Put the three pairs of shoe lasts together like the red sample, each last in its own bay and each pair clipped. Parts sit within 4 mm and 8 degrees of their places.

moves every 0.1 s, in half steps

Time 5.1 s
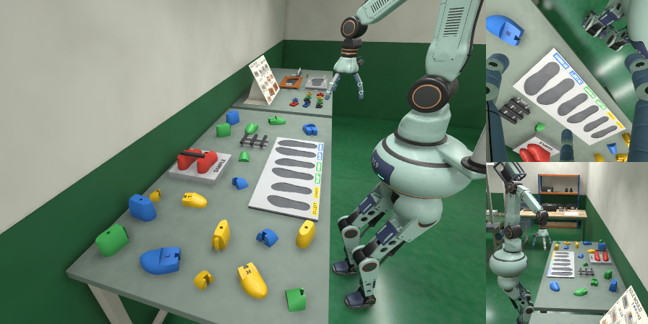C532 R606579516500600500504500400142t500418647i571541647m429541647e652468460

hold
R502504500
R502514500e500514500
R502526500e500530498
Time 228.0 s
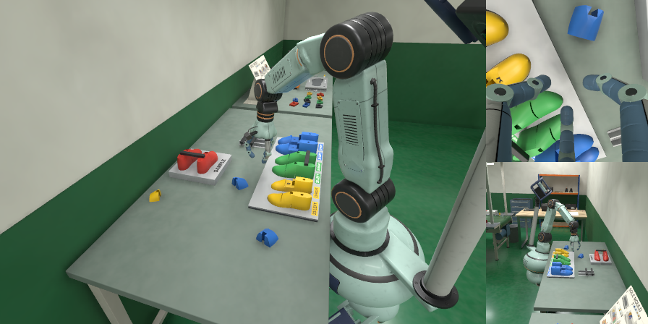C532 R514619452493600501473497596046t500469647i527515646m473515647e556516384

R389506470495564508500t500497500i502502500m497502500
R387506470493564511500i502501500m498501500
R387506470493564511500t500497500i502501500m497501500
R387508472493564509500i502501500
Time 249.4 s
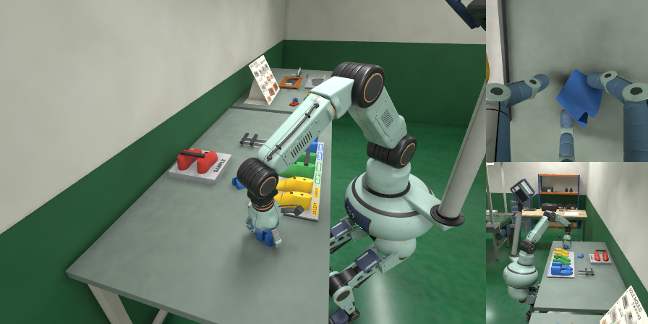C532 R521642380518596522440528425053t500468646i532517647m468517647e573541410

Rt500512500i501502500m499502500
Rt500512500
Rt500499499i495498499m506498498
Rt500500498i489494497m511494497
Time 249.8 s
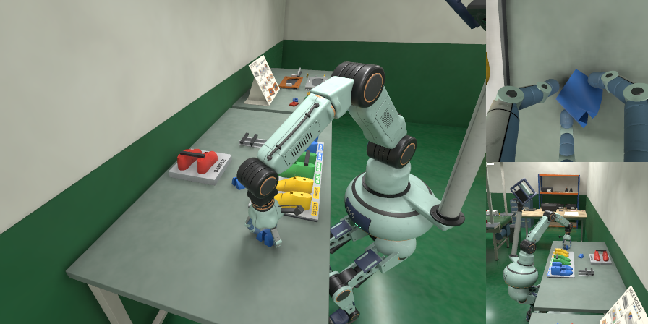C532 R521642380518596522440528425047t500480646i532518647m468518647e573541410

Rt500503496i484491495m516491495
Rt500507496i483491494m517491494
Rt500505498
Rm517495495
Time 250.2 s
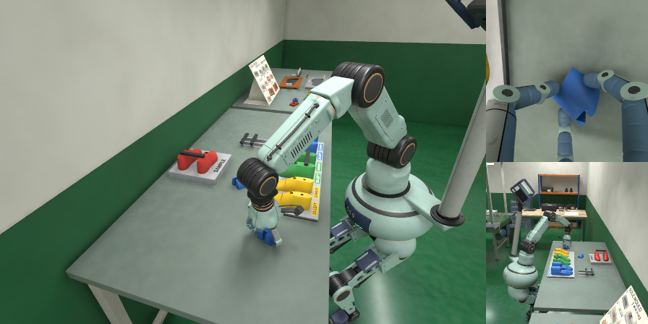C532 R521642380518596522440528425041t500481643i531513646m470513646e573541410

hold
Ri483495495
Ri483496495
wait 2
R500484500
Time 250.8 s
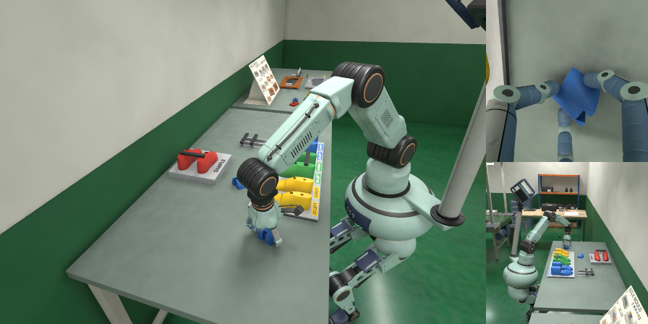C532 R521642380518596522440529425041t500481644i531513646m470513646e573541410

R502468504
R507452513500504502500
R510442527500512504500
R521442552503524506500
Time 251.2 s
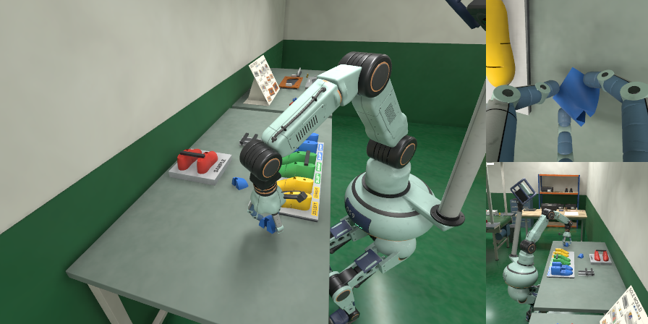C532 R523631385517596521434527430041t500481644i531513646m470513646e577536413

R531448578505536510500
R536454595507546513500m517496495
R539462605508554517500
R540476611508562519500
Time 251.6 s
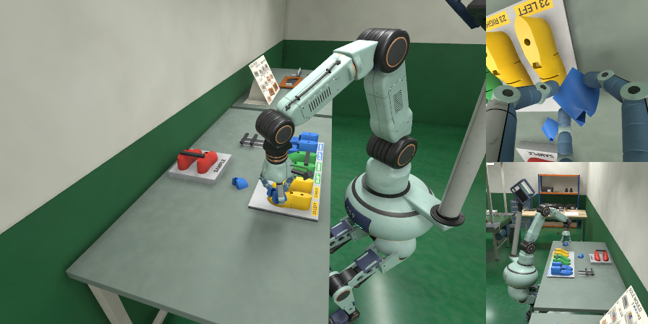C532 R530622406513597520411520459041t500481644i531513646m470513646e590524426

R540486611508568519500
R538492613508578521500
R536494611506584524500
R533494605506588524500i483497495
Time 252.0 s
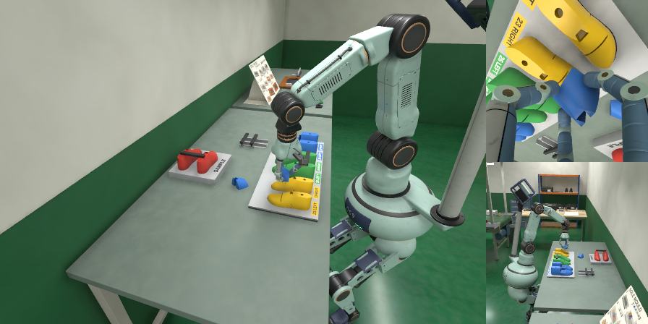C532 R538620430508598517402505518041t500481644i531513646m470513646e606516435

R529494600504588524500
R526494594502590524500
R524496588502590522500
R521496576502586520500
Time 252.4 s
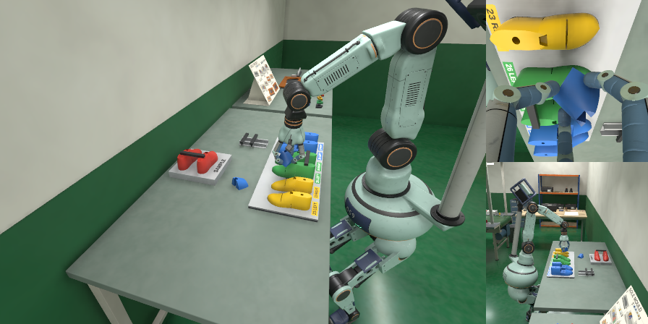C532 R544619450502599515436490576040t500481644i530514646m470513646e617514437

R516496569501584516500i483496495m518496495
R511496561499578512500
R507496560499574510500
R503496562497576514500
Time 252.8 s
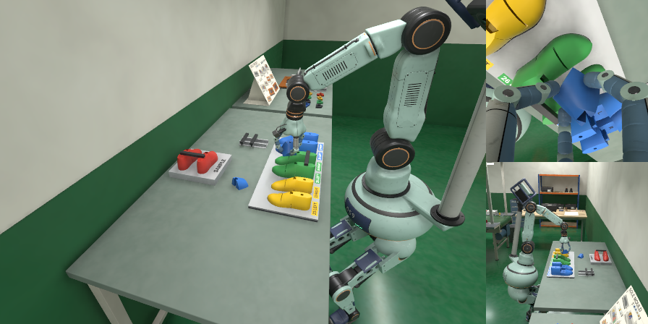C532 R546618464500599512490488599040t500481644i530514646m470513646e619514436

R502498564496584520500m518497494
R502496566496588522500
R504494566494586523500t500502499
R510496567492588523500
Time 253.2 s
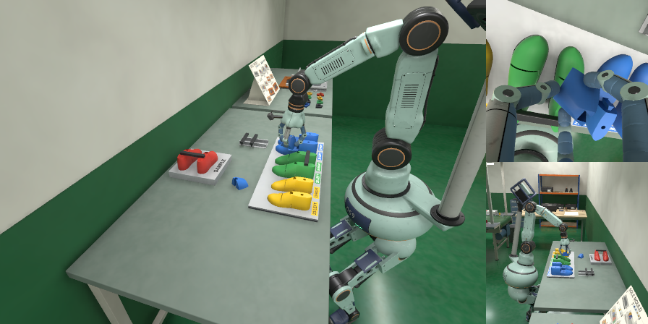C532 R546617479491599510555497583040t500481644i530514646m470513646e619514434

R514496565490588519500
R518496563487590517500i482497495
R519496561485590517500
R523498558485588515500
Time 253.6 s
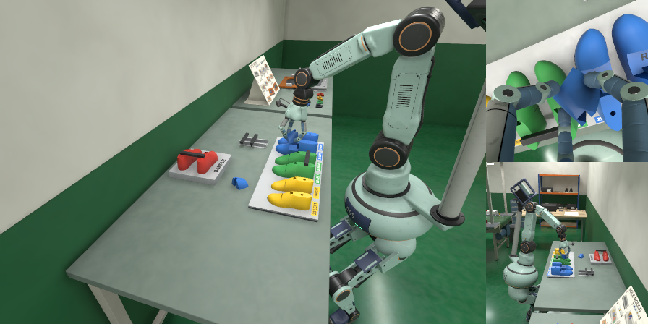C532 R550617493483598508595514529040t500481643i530514646m470513646e617514434

R527498556483586514500
R526506548485574511500
R521516538487560509500
R512526523492536505500
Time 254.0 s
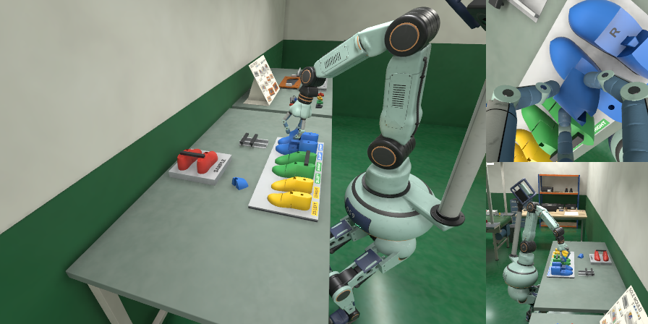C532 R556619502478597506595522476040t500481643i530514646m470513646e613514436

R507530509496516502500
R502518502500506500500
hold
hold
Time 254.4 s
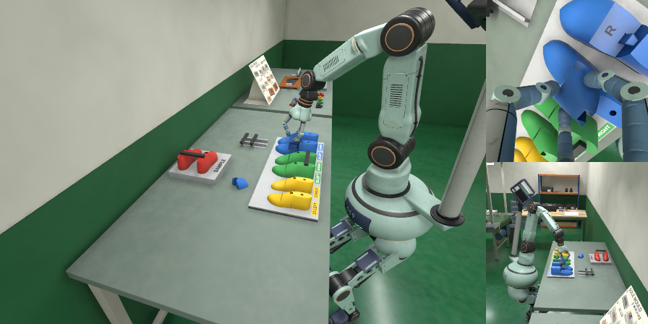C532 R556622503479597506593522472040t500481643i530514646m470513646e612515438

R500500500m518498494
hold
hold
R500502500500498500500m518497494
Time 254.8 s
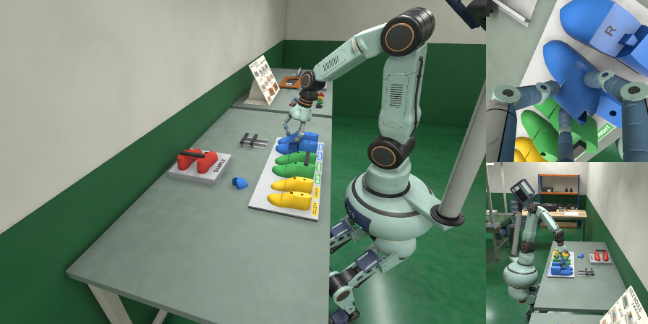C532 R556622503479597507593522472040t500481643i531514646m470514646e612515438

R500502500500498498500
R500504502
R502504502500498498500
R502506502
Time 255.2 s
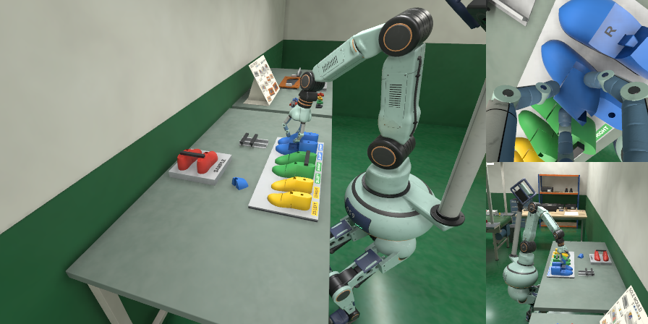C532 R556623503480598506594521474040t500481643i531514646m470514646e611515439

R502508500
R502510500
R502510500
R500510498i481497494
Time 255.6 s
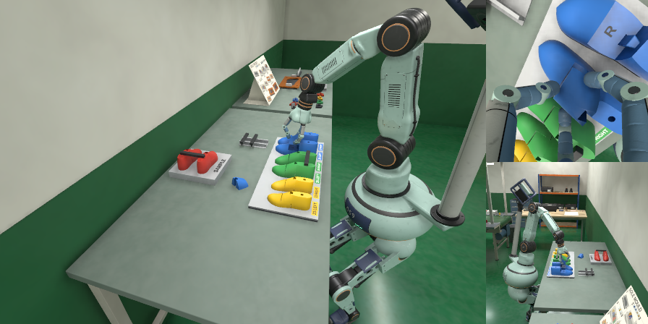C532 R557626503480598506594521474040t500481643i531514646m470514646e610515440

R500510498t500501500
R502510500
R502512500
R502512500
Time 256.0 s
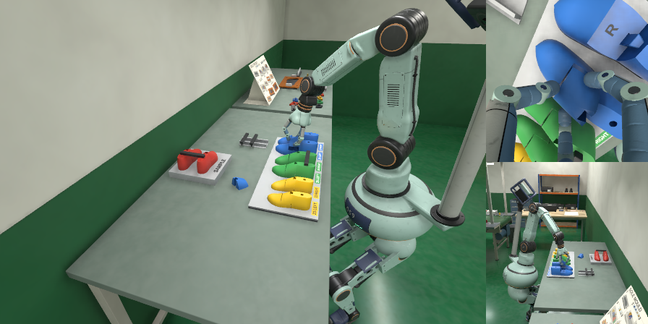C532 R557628503480598506594521474041t500481644i531514646m470514646e609515441

R500510500
R500510500
R500510500
R500510500
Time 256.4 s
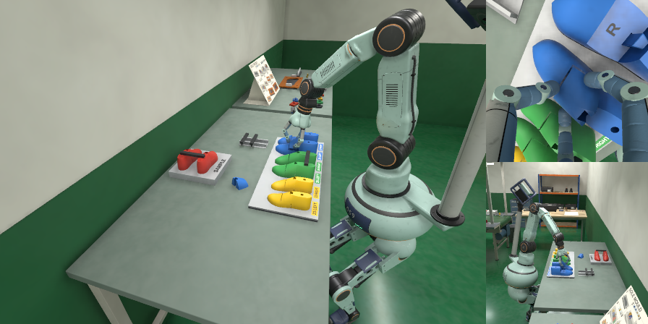C532 R557630503480598506594521474041t500481644i530514646m470514646e608515442

R500512500
R500512500
R500510500m519497494
R500508500
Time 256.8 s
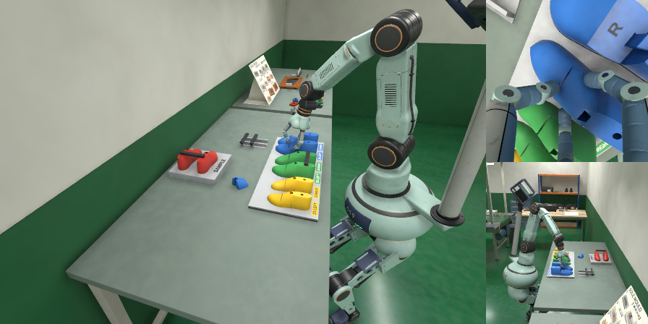C532 R557632503480598506594521474040t500481644i530514646m470514646e607516443

R500500500t500498501i484498496m516499496
Rt500493502i490501498m509501498
R500500500t500494502i489501498
Rt500498500i492499498m507499498
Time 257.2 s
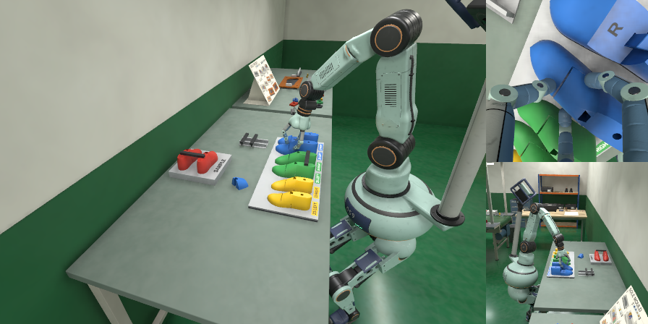C532 R557632503480598506594521474045t500476645i530515646m470515646e607516444

Rt500502499i492498498m509498498
Rt500504499i490497498m510497498
Ri489496497m512497497
Rt500503499i488496497m513496497
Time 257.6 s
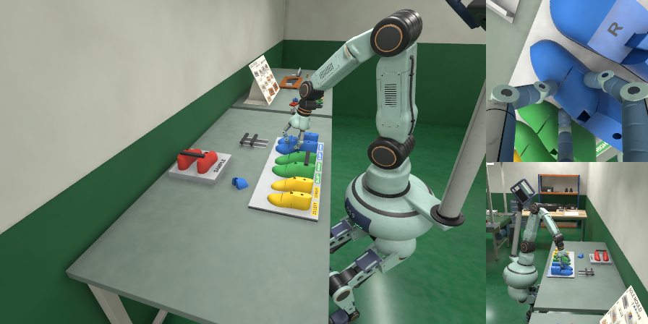C532 R557632503480598506594521474042t500479644i531514646m470513646e607516443

Rm513496496
Rt500502499m513497496
Rm511497497
Rt500501500i495499499m505499499
Rt500499500i501500500m500501500
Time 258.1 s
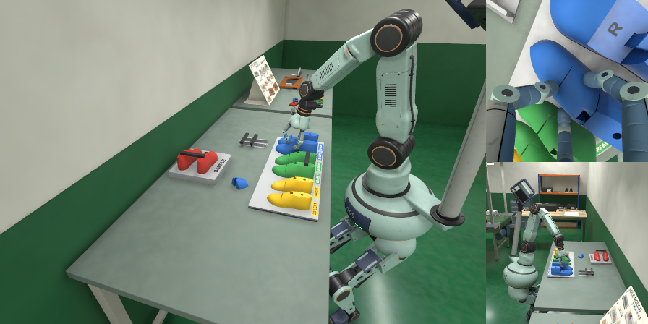C532 R557632503480598506594521474041t500480644i531513646m470512646e607516443

Rt500497500i502501500m498502500
Rt500495500i504503500m496503500
Rt500484502i508507500m492507500
Rt500484502i505506500m495506500
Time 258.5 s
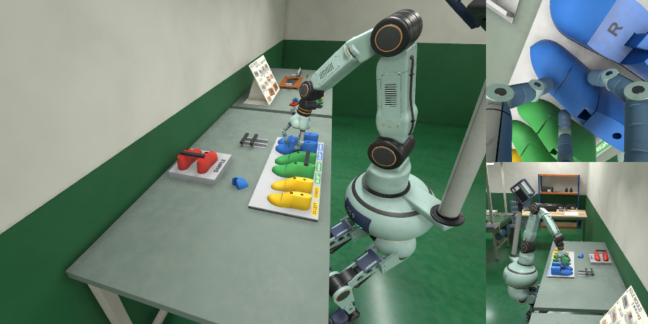C532 R557632503480598506594521474058t500469645i536518646m464517646e607516443

Rt500487502i501504500m498504500
Rt500493501m501502500
hold
hold
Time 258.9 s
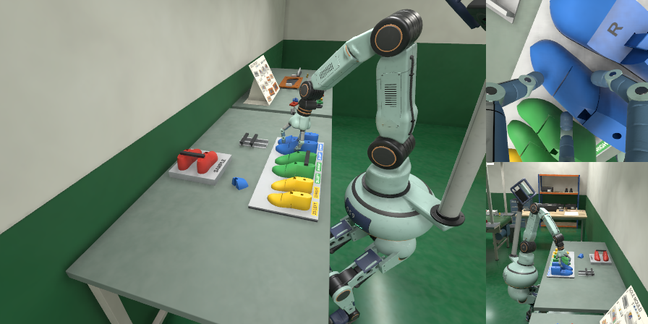C532 R557632503480598506594521474066t500460646i536520646m464520646e607516443

R500490500i499500500
R500474500m501500500
R494458503498500498500t500503500i496498500m504498500
R487446507t500501500i499500500m501500500
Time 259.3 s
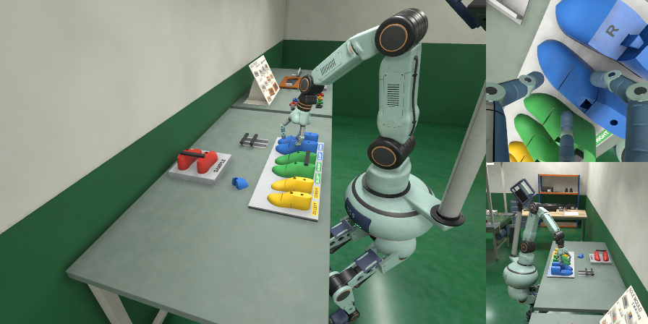C532 R556625503481598505594520473063t500461646i534520646m466520646e609515441

R468454521500500496500t500502500i497499500m503499500
R447474537499502492500i499500500m501500500
R422494551497502488500t500505500i496498500m504498500
R405508561495502488500i496497500m504497500
